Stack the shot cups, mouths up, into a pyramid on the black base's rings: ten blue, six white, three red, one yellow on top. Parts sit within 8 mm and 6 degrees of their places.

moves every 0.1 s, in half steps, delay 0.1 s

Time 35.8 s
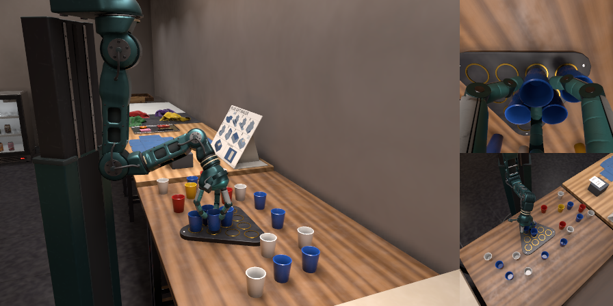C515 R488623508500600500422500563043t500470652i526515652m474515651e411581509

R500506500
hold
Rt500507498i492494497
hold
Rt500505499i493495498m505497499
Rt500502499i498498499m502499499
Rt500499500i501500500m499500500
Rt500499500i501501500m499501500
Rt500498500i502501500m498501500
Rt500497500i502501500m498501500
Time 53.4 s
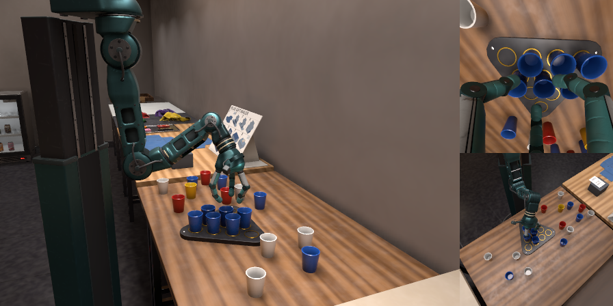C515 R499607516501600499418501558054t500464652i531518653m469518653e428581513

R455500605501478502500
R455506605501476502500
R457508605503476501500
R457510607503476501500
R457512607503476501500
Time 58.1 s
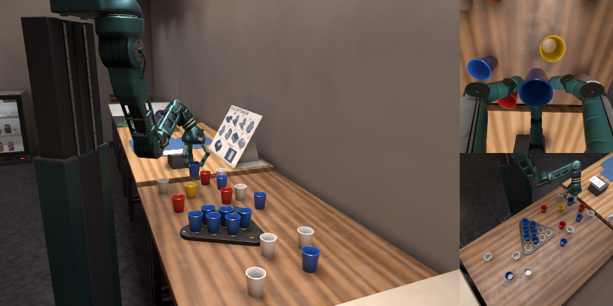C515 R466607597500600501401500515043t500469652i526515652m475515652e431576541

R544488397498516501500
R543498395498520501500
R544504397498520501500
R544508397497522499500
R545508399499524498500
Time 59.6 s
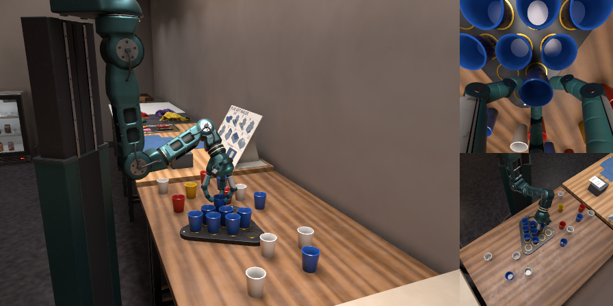C515 R493619534500600500422499563043t500469652i526515652m475515652e425581513

hold
R500500500
R500506500
R499518498
R499524498
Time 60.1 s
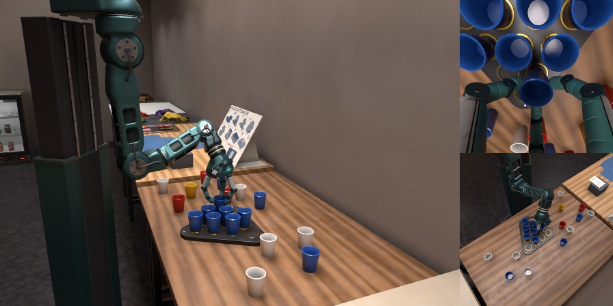C515 R493621534500600500422500563043t500469652i526515652m475515652e425581512

R499520498
R500510500
hold
hold
Rt500504499i496497499m504498499
Rt500501500i499500500m501500500
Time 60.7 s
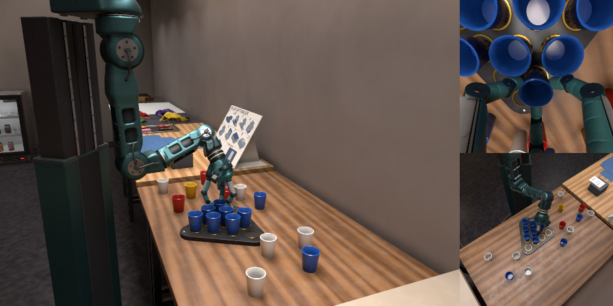C515 R493624534500600500422500563043t500469652i526515652m474515652e424581512

Rt500499500i501500500m499500500
Rt500498500i501501500m499501500
Rt500497500i502501500m498501500
Rt500497500i502501500m498501500
Rt500498500
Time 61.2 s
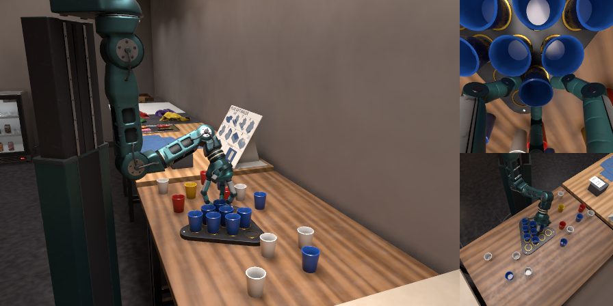C515 R493624534500600500422500563049t500466652i528516652m472516652e424581512

hold
R500498500
R500494500
R502486499
R500474500i501501500m498501500
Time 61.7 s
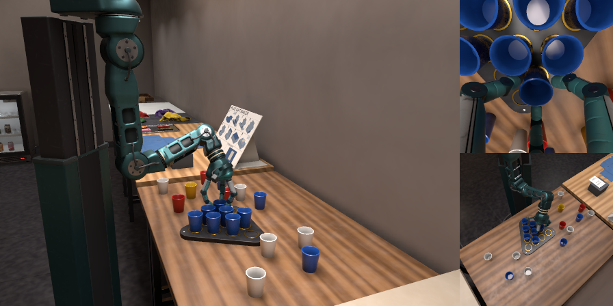C515 R493622534500600500422500563051t500465652i529517652m471517652e424581512

R506456504
R517434513
R537436528t500499500i501501500
R561458545500498500500
R578488558
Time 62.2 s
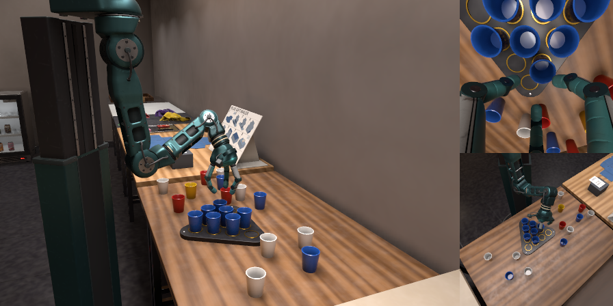C515 R500610539501600500422500562054t500464652i531518652m469518652e435580519

R584508563498498501500
R583522561500498500500
R581528560
R578532558
R576534557
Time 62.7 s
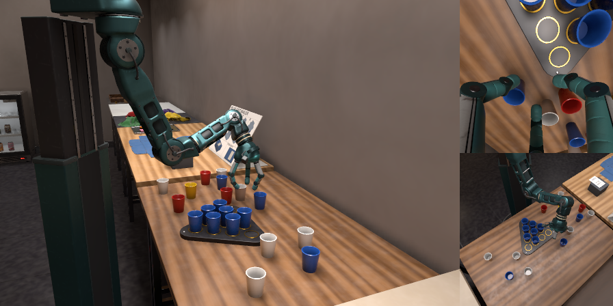C515 R521615555499600499421500561055t500464652i531518652m469518652e453573531

R564536548502502499500
R545532536
R526524521
hold
hold
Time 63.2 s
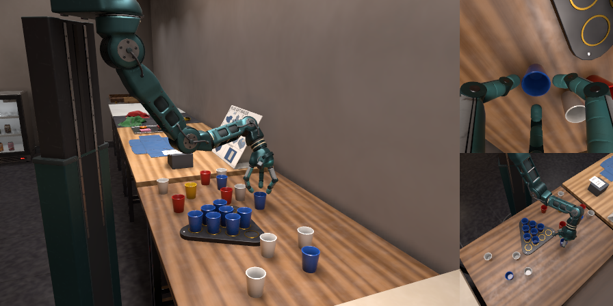C515 R531621563499600500422499562055t500464652i531518652m469518652e463567537

R500500500
hold
hold
R502516499t500497500i503502500m497502500
R499530498
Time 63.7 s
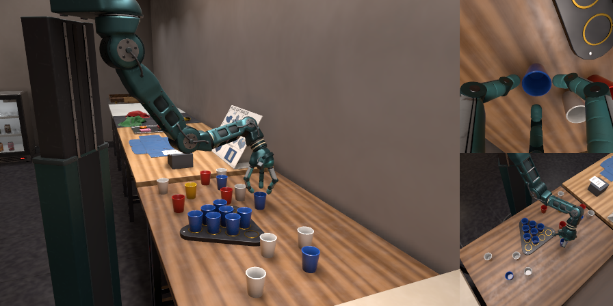C515 R531622563500600500422500562056t500463652i531518652m469518652e462567537

R499532498i502501500
R500522500
hold
R500504500
hold
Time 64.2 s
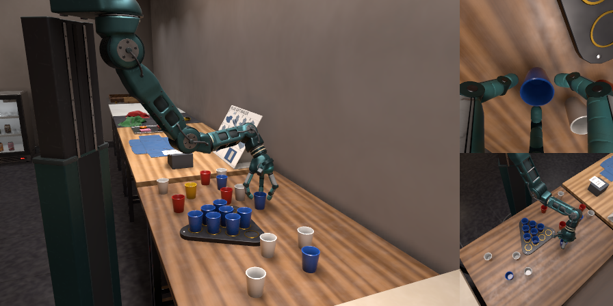C515 R531627563500600500422500562061t500461652i533519652m466519652e462567537

hold
Rt500503500i498499500m502499500
Rt500505500i496498500m504498500
hold
Rt500505500i496498500m504498500
Rt500505500i496498500m504498500
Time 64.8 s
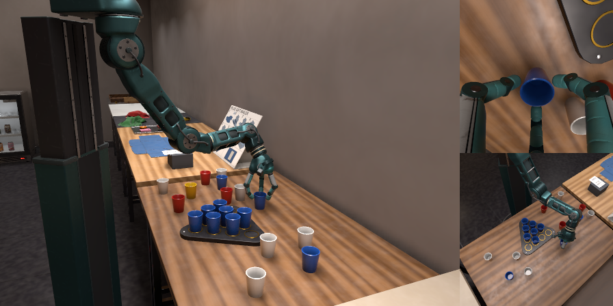C515 R531628563500600500422500562052t500466652i530517652m470517652e462567537

Ri496498500m504498500
Rt500503499i496498499m504498499
Rt500506498i492495497m508496497
R500496500t500507498i490494497m509495497
R500484500t500507498i490494497
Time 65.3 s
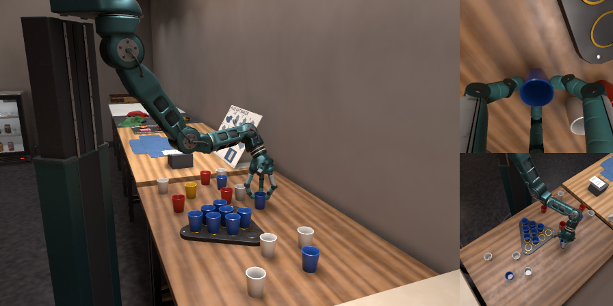C515 R531627563500600500422500562044t500470652i527516652m474515652e462567537

R496468495t500507498
R481460475
R462458449
R448464431498498501500
R443468424
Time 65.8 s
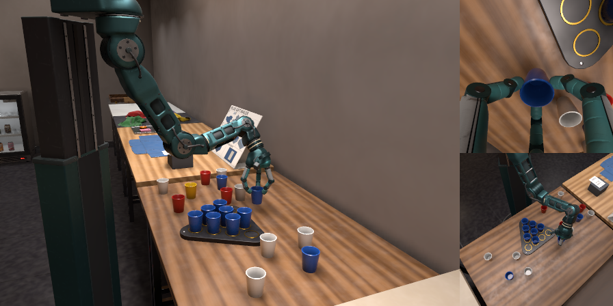C515 R525618554500600500421500562043t500470652i527515652m474515652e455572531

R443474422
R443478422500502500500
R443494424
R448510431498504501500
R465526452
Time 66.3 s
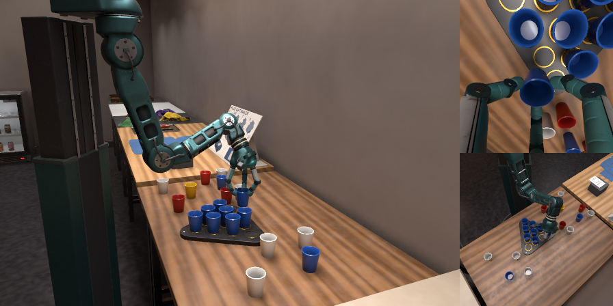C515 R510615535501600500422500563043t500470652i527515652m474515652e440579519

R484532476
R495524491
R499510498
R501502502
hold
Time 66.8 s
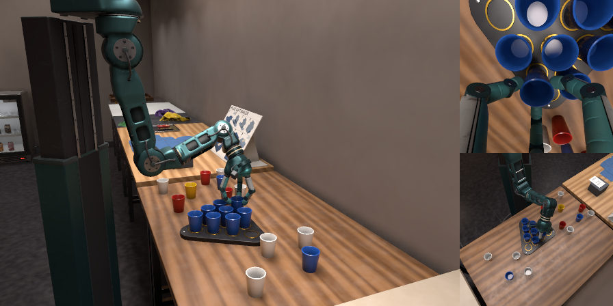C515 R508620532500600499422500563043t500470652i527515652m474515652e436580517

R500502500
R500512500
R500522500
R498522501
R498514501
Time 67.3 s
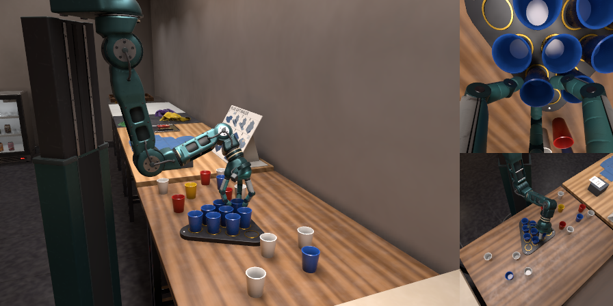C515 R508623532500600499422500563043t500470652i527515652m474515652e436580517

hold
R500502500
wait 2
Rt500505498i493495497m506496498
Rt500502499i498498499m502499499
Rt500499500i501500500m499500500
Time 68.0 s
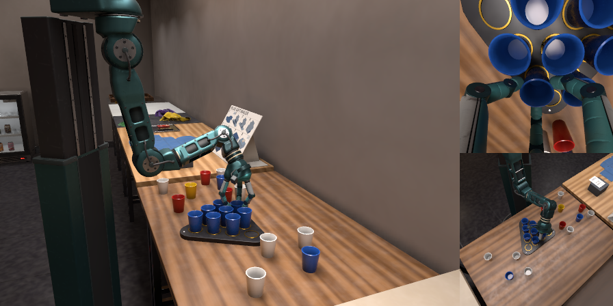C515 R508624532500600499422501563044t500470652i527516652m474515652e435580517

Rt500499500i501501500m499501500
Rt500498500i502501500m498501500
Rt500498500i502501500m498501500
Rt500497500i503501500m498501500
Ri502501500
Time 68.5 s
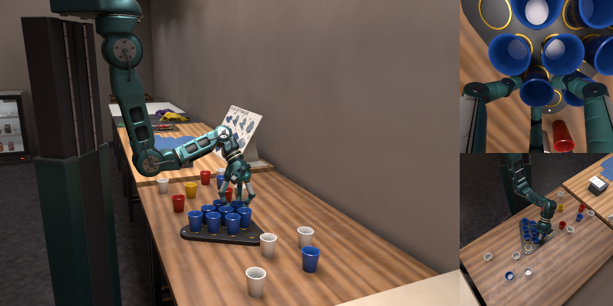C515 R508624532500600499422501563050t500467652i530517652m472516652e435580517

hold
R500496500
R500490500
R500478500m499500500
R501466502t500499500m499501500
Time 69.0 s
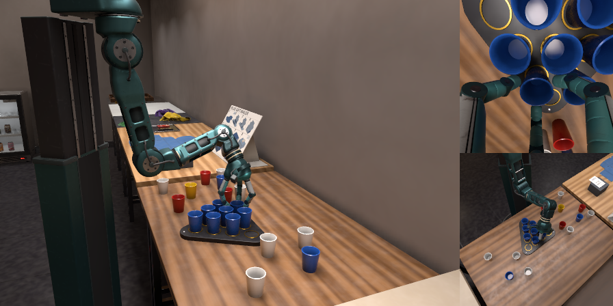C515 R508622532500600499422501563052t500466652i531518652m471517652e436580517

R497442511501498502500
R497424528501496502500
R492432558500492500500
R485454583500490500500m499501500
R480480599500488500500
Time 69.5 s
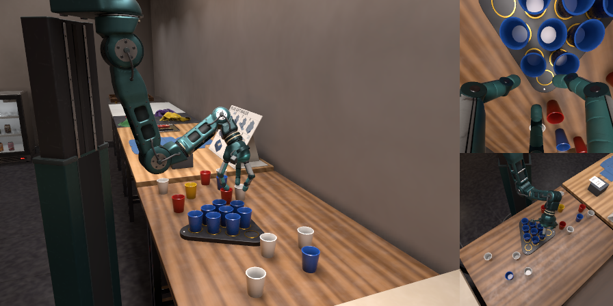C515 R506607542500600500420501559054t500465652i531518652m470517652e441579522

R481494607501488502500
R481508607501490502500
R482514605503492501500
R481520603502492499500
R481520603502492499500
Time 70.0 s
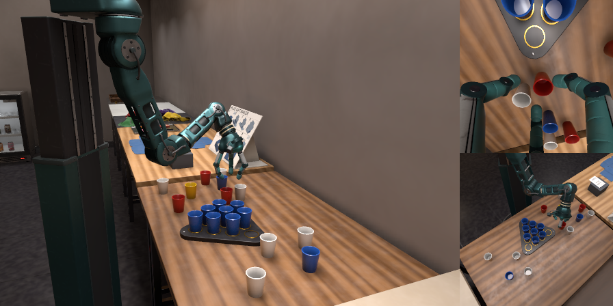C515 R501609569500600500415500552054t500465652i531518652m469518652e444575534

R481522603
R481524603501496502500
R481526603
R481528603502498499500
R482528599
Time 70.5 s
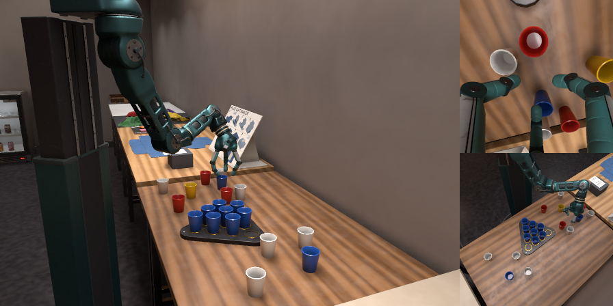C515 R496615596500600499413500549054t500465652i531518652m469518652e447568550

R482528592
R486526572502502499500
R491524549
R495516525
hold
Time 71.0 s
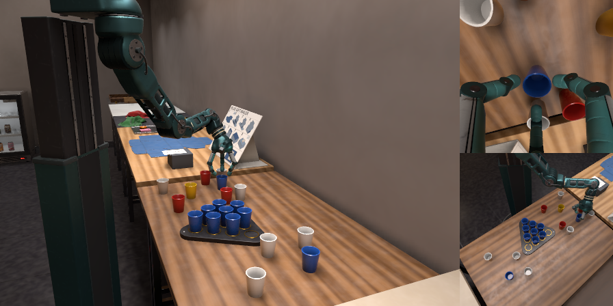C515 R493622612500600500413500550054t500465652i531518652m469518652e448560562

hold
hold
hold
R502516499t500497500i503502500m498501500
R502530499
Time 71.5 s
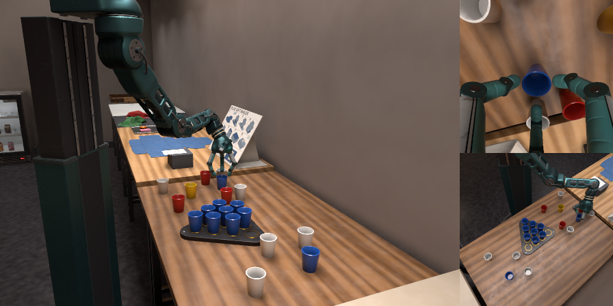C515 R493623612500600500413500550055t500464652i531518652m469518652e448560562

R502530499
R500522500
hold
hold
R500500500
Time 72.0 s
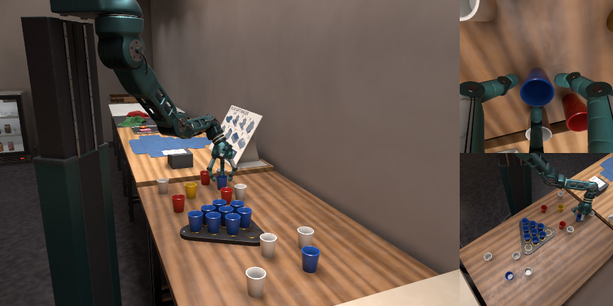C515 R493627612500600500413500550060t500462652i534520652m467519652e448559563

hold
Rt500502500i498499500m502499500
Rt500504500i496498500m504498500
Rt500504500
Rt500504500i496498500m503498500
Rt500504500i496498500m503498500
Rt500504500i496498500m503498500
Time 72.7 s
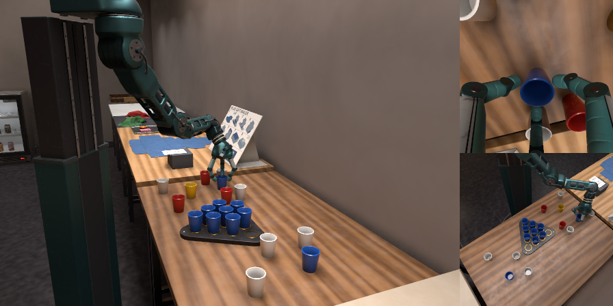C515 R493628612500600500413500550051t500467652i530517652m471517652e448559563

Rt500501500i498499500m501499500
Rt500504499i494497498m505497499
Rt500507498i490494497m509495497
Ri491495497
R500496500t500507498i491495497m509495497
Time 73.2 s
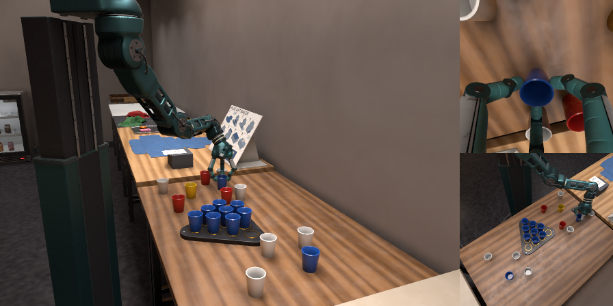C515 R493628612500600500413500550044t500470652i527515652m474515652e448559563

R500482500
R501462497
R501438485
R504424467
R508426441
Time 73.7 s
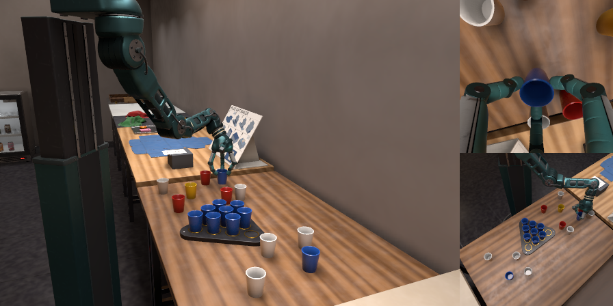C515 R494616610501600501413500550043t500470652i527515652m474515652e448562559

R513440418
R514460401499502503500
R514476394499504503500
R515488392498506501500
R516494394498506501500
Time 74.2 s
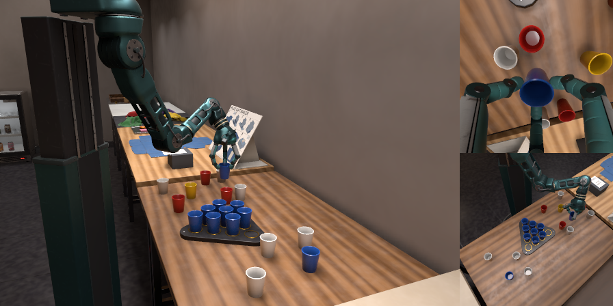C515 R497606586500600501415500552043t500470652i527515652m474515652e446571544

R516500394498508501500
R515506392498508501500
R516512394497510499500
R514520396499512498500
R511536406500512500500
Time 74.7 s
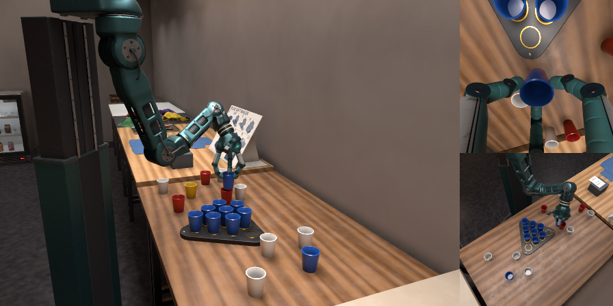C515 R501608559500600500419500559043t500470652i527515652m474515652e442577528

R509548419498510501500
R508552447498508501500
R504546473
R501528491
hold
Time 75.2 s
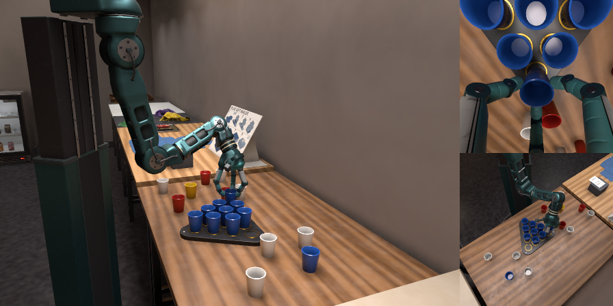C515 R503619546499600500422499563043t500470652i527515652m474515652e437580521

hold
hold
R500512500
R502524499
R502524499
R500514500
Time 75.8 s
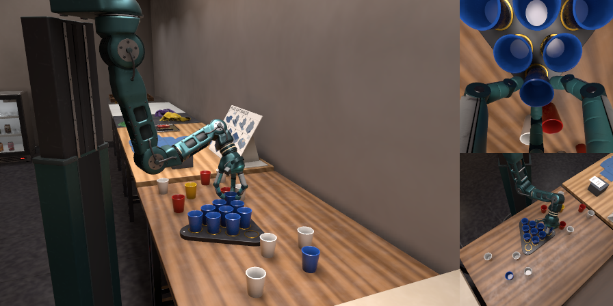C515 R503623546500600500422500563043t500470652i527515652m474515652e436580521

R500506500
hold
hold
Rt500503499i496497499m504497499
Rt500501500i499500500m501500500
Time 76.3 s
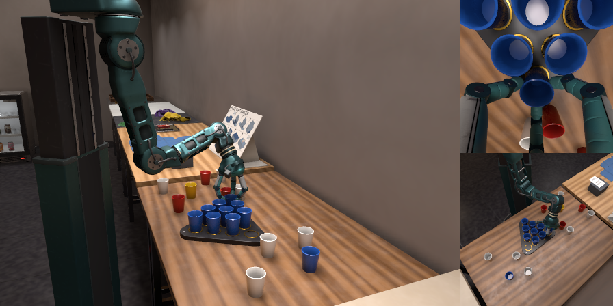C515 R503624546500600500422500563044t500470652i527515652m474515652e436580521

Rt500499500i501500500m499500500
Rt500498500i501501500m499501500
Rt500497500i502501500m498501500
Rt500497500i502501500m498501500
Rm498501500
Rt500498500m498501500
R500498500i501501500m498501500
R500494500
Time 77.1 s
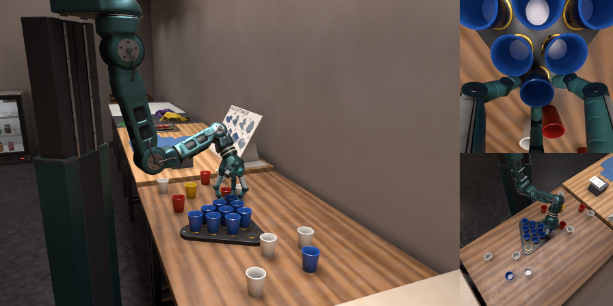C515 R503624546500600500422500563052t500465652i530517652m470517652e436580521

R500482500
R500470500
R504450494
R511428484500502500500
R525428460500506500500
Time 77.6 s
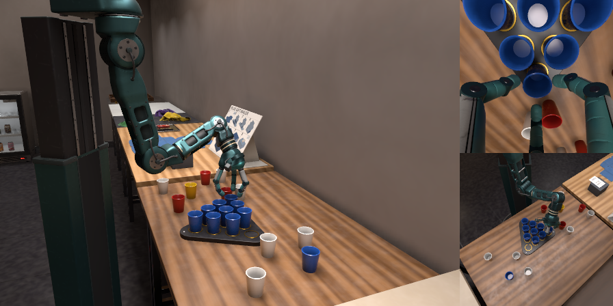C515 R504614545500600500423500563054t500465652i531518652m470518652e439579522

R543454431500508500500
R557482410500510500500
R562498402498508501500
R562504402498508501500
R561510404
